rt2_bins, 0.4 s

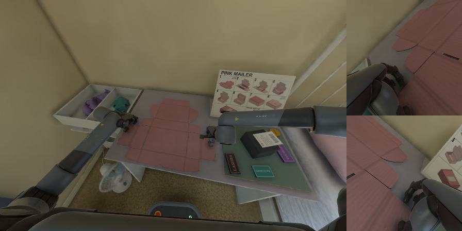R 492 -190 761, -4 1 -100, 99 -13 -5, 21, tips 18 20 107, 26 73 109, 6 44 75, -13 40 67. L 559 299 760, -5 2 -100, -94 33 5, 22, tips 17 -20 107, 26 -73 109, 6 -44 75, -13 -40 66. Base. Head 3 48. Camera 129 4 1363, 67 4 -74, 5 -100 0

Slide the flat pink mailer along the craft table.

0 108 131 128 128 128 128 196 128 128 128 128 128 128 128 128 128 128 128 128 109 131 129 128 128 128 195 128 128 128 128 128 128 128 128 128 128 128 128 128 128 128 128 128
